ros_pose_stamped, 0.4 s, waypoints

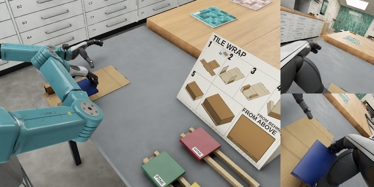R 477 34 74, 0 0 -100, 98 -19 0, 96, tips 15 -8 124, 21 103 125, 4 103 125. L 685 163 69, 54 -72 -43, -82 -56 -10, 96, tips 15 36 107, 21 -130 107, 4 -130 108. Base. Camera 57 -677 775, 54 50 -68, 68 -73 0
right_pose: {position: {x: 0.4769, y: 0.0337, z: 0.0739}, orientation: {x: -0.773, y: -0.635, z: 0.000, w: 0.000}}
right_gripper: {position: 0.0959}
right_thumb: {thumb_x: 0.0150, thumb_y: -0.0079, thumb_z: 0.1243}
right_index: {index_x: 0.0211, index_y: 0.1032, index_z: 0.1250}
right_middle: {middle_x: 0.0037, middle_y: 0.1029, middle_z: 0.1250}
left_pose: {position: {x: 0.6854, y: 0.1627, z: 0.0694}, orientation: {x: 0.736, y: -0.418, z: 0.490, w: 0.211}}
left_gripper: {position: 0.0960}
left_thumb: {thumb_x: 0.0147, thumb_y: 0.0360, thumb_z: 0.1066}
left_index: {index_x: 0.0211, index_y: -0.1299, index_z: 0.1068}
left_middle: {middle_x: 0.0043, middle_y: -0.1305, middle_z: 0.1081}
base: {forward: 0.0000, left: 0.0000, turn_left: 0.000}

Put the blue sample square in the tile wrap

right_pose: {position: {x: 0.4760, y: 0.0356, z: 0.0750}, orientation: {x: -0.773, y: -0.635, z: 0.001, w: -0.001}}
right_gripper: {position: 0.0812}
right_thumb: {thumb_x: 0.0169, thumb_y: 0.0337, thumb_z: 0.1261}
right_index: {index_x: 0.0202, index_y: 0.0736, index_z: 0.1284}
right_middle: {middle_x: 0.0039, middle_y: 0.0902, middle_z: 0.1257}
left_pose: {position: {x: 0.6848, y: 0.1650, z: 0.0699}, orientation: {x: 0.735, y: -0.417, z: 0.491, w: 0.212}}
left_thumb: {thumb_x: 0.0146, thumb_y: 0.0360, thumb_z: 0.1067}
left_index: {index_x: 0.0210, index_y: -0.1301, index_z: 0.1077}
base: {forward: -0.0243, left: 0.0702, turn_left: -0.001}
